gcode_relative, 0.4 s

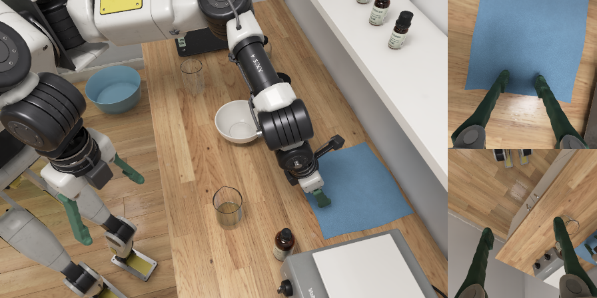R 433 17 274, 0 0 -100, 0 100 0, 124. L 717 381 23, 26 29 -92, 74 -67 0, 55. Camera 792 -105 828, -36 48 -80, 85 53 -6

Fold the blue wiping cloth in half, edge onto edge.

T1 G91 G1 X0.0 Y0.2 Z0.0
T2 G91 G1 X-0.3 Y0.3 Z-2.1
